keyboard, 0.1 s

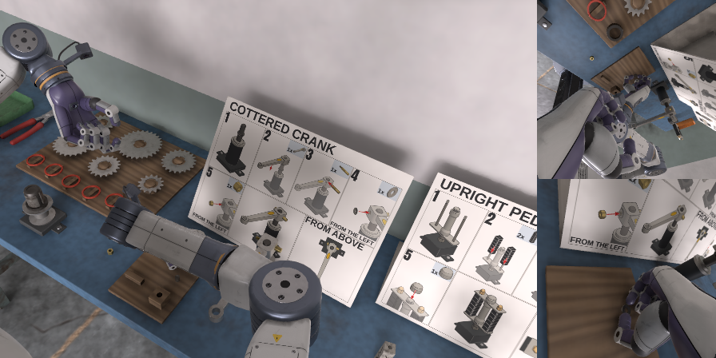R -92 771 512, 0 100 0, 93 0 37, 5, tips 17 33 106, 18 62 107, 6 43 74, -10 40 66, -21 39 60. L -223 505 607, 88 0 -47, 8 -99 15, 14, tips 17 -27 107, 17 -67 108, 6 -43 75, -10 -40 66, -21 -40 59. Base. Camera 775, 7 70 71, 99 -10 0

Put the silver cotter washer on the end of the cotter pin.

R> x3 thumb 0 1 0
